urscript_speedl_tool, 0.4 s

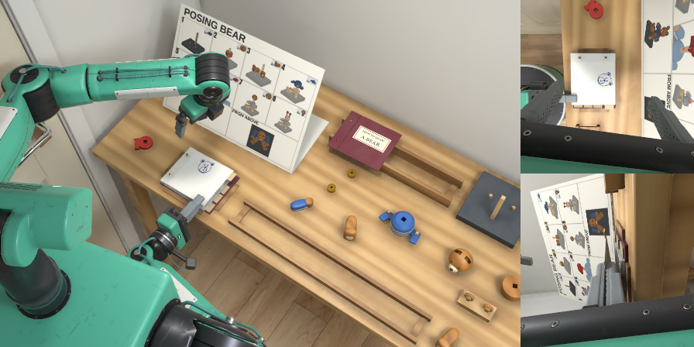R -217 1496 824, 59 2 80, 6 100 -6, 1. L -197 1292 931, -25 95 17, 71 6 70, 110. Base. Camera 1522, -4 86 52, 100 4 0

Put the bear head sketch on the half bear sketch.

speedl(in_tool([0.001, 0.001, 0.000, -0.01, 0.00, 0.02]), a=5) # right
rq_move(219) # right
speedl(in_tool([0.000, 0.000, 0.000, 0.00, 0.00, 0.00]), a=5) # left
rq_move(0) # left
set_base([0.000, 0.000, 0.000])
